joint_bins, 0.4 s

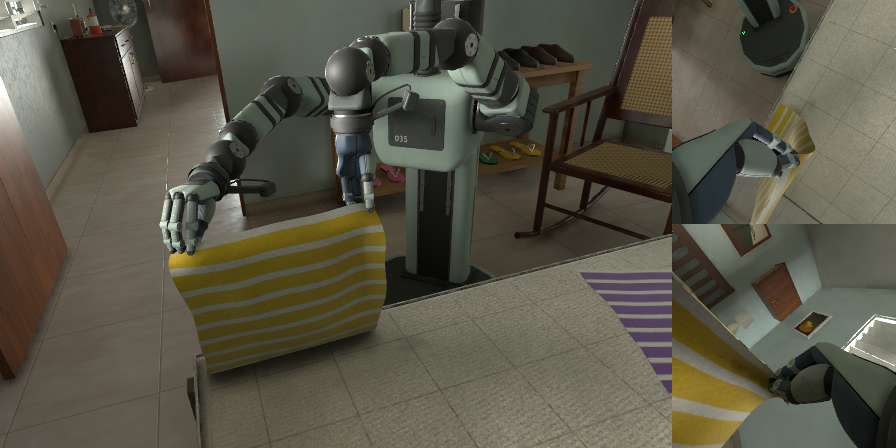R joints 109 6 36 39 -3 3 -36, 825 -87 317, 67 22 -71, 68 20 71, 0, tips 14 35 104, 18 41 105, 4 37 103, -10 37 102. L joints 134 -16 12 47 23 -77 -147, 622 94 318, 59 41 -70, 56 42 72, 0, tips 15 -37 105, 18 -44 106, 4 -40 105, -10 -36 101. Torso joints 442. Camera 1214 375 636, -77 -44 -47, -47 88 -7

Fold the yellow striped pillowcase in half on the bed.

90 119 123 100 103 146 124 0 128 128 128 128 128 128 128 128 128 128 128 128 120 128 130 160 127 173 132 0 128 128 128 128 128 128 128 128 128 128 128 128 128
